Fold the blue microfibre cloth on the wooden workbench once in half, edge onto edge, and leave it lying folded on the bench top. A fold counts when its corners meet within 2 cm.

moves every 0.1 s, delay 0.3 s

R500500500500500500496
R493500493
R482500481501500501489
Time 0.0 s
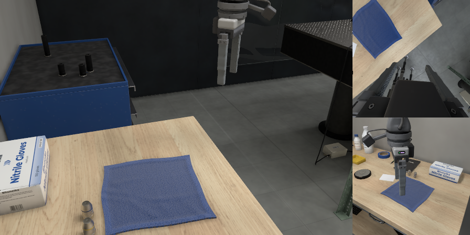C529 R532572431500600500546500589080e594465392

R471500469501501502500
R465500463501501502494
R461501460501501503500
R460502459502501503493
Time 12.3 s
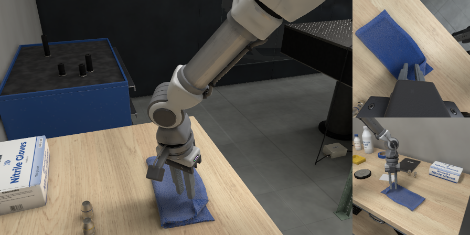C529 R505623380512598518583500445018e551498345

R521505484498500501500
R519505485
R513505490
R508505494
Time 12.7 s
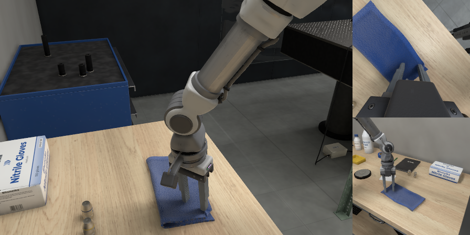C529 R512626375510599514584500445036e553495345

R503505497
R501504499500500500490
R499503501500500500490
R498503502500500500490
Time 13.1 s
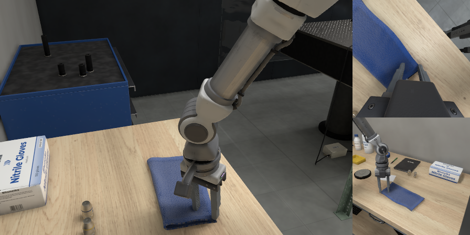C529 R516628372509599514583500445036e553494343

R496503503500500499490
R495503503
R497503502500500500503
hold
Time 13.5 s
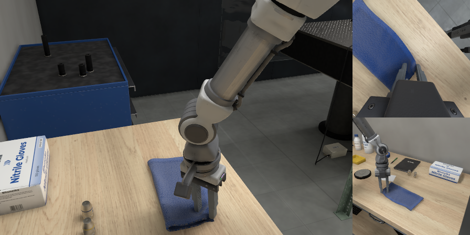C529 R515628373509599514583500445016e553495344

hold
hold
hold
R501500500500500500517
R502497499
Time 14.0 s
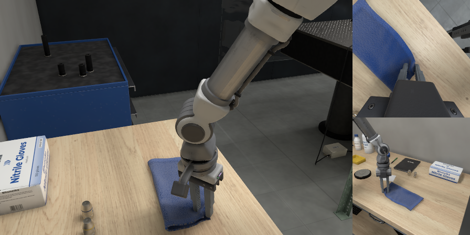C529 R515628373509599514583500445019e553495344

R502492499
R502486499500500499510
R502475500
R504465500500500500514
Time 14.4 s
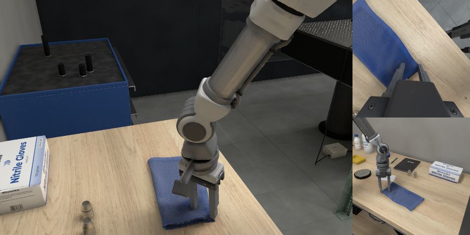C529 R515626373509599514583500445036e554493344

R509457498
R515455496500500500513
R521460494
R524467494500500499507
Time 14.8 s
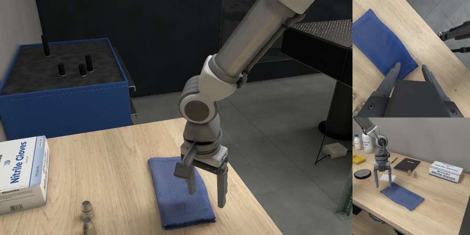C529 R517613372509599514583500445060e561484343

R525476494
R522483495
R514491497500500500500
hold
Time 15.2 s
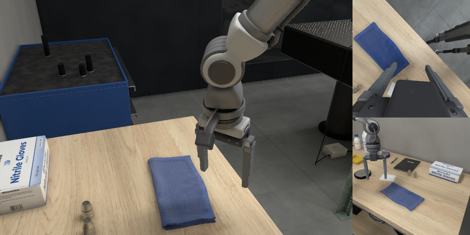C529 R526599370510599514583500445080e573472341

hold
hold
hold
hold
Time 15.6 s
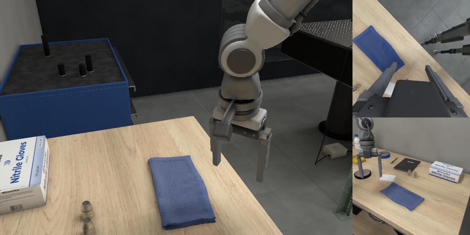C529 R530597369509599514584500445080e576469341

hold
hold
hold
hold
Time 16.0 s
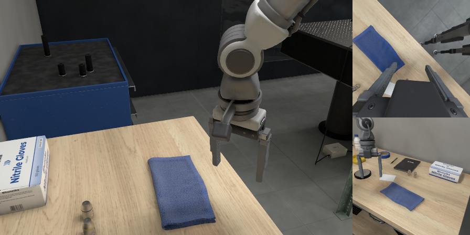C529 R530597369510599514583500445080e576469341

hold
hold
hold
hold
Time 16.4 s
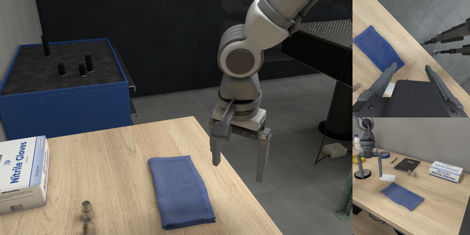C529 R530597369510599514583500445080e576469341

done
